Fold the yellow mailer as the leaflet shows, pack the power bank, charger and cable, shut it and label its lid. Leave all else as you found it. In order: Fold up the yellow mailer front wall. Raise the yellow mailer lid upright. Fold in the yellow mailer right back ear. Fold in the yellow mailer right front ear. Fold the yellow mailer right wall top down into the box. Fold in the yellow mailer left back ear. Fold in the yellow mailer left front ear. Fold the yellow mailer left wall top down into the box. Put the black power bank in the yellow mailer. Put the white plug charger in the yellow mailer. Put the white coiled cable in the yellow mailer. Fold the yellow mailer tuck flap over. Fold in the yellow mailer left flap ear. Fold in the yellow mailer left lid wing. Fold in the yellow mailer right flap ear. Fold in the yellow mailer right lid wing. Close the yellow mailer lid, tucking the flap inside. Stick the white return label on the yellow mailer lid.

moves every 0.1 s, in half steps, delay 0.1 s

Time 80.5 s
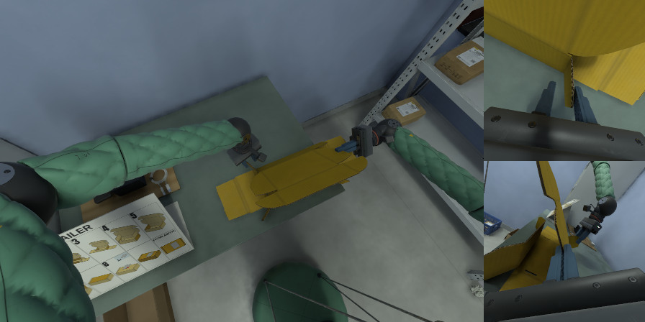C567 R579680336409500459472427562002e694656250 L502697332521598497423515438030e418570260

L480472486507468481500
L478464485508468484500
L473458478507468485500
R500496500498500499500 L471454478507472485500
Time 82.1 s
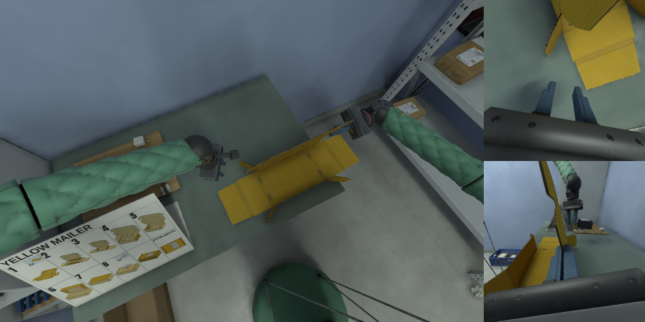C567 R571673352409498458459475588002e690651269 L476686320519597513489515402030e396560235

R487496523479502488500 L481498469492474507500e501492503
R490498517483502490500 L487496465492474507505
R495500511488500492500 L493496464491474509500
R497500505494500495533 L494498460490474508500
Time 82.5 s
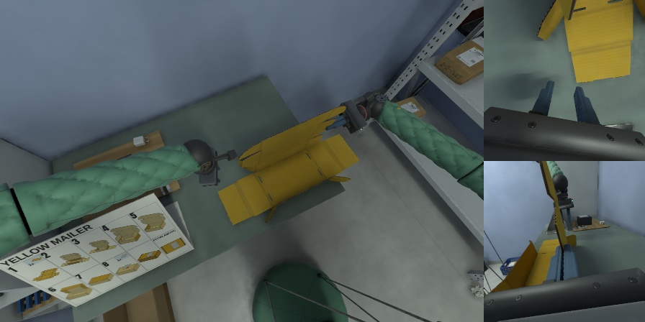C567 R569673357409498458459491591002e688649274 L472685314512599510508509401035e395558233

R498500499497500497500 L499498460490474507500
L499498460492474507504
L501498461492476507500
R501496498 L501496465492478507500
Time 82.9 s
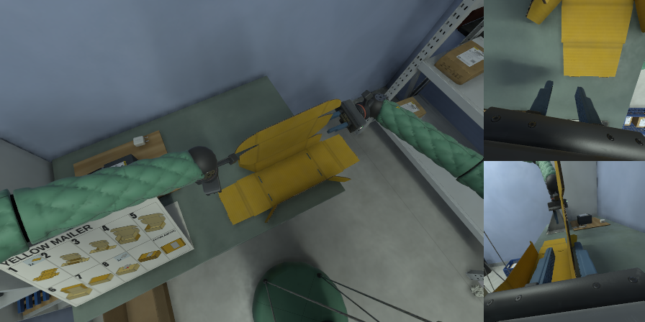C567 R569673358409499458458494591035e688649276 L472685306505600505527504404039e394558232

R506496501 L502498472493482506500
R514494504 L501498478494486504500
R521494507
R526496510
